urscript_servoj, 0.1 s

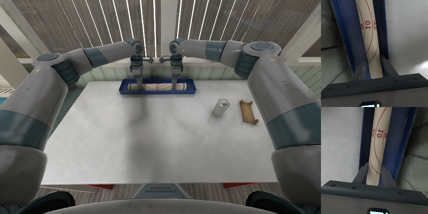R joints 96 16 -103 67 -81 82 -41, 735 -89 866, 0 0 -100, 100 1 0, 46. L joints 91 22 -92 71 91 -88 -40, 730 135 866, 0 0 -100, -100 -1 0, 53. Torso joints 618. Base. Head 0 49. Camera 135 0 1340, 66 0 -76, 0 -100 0
servoj([1.6730, 0.2730, -1.7904, 1.1673, -1.4090, 1.4319, -0.7122]) # right
rq_move(163) # right
servoj([1.5822, 0.3797, -1.6066, 1.2398, 1.5878, -1.5424, -0.6973]) # left
rq_move(150) # left
set_torso([0.618])
set_base([0.000, 0.000, 0.0000])
set_head([0.0002, 0.8509])

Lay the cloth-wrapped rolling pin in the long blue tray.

servoj([1.6731, 0.2724, -1.7902, 1.1664, -1.4084, 1.4326, -0.7127]) # right
rq_move(138) # right
rq_move(138) # left
set_base([0.000, 0.000, 0.0001])
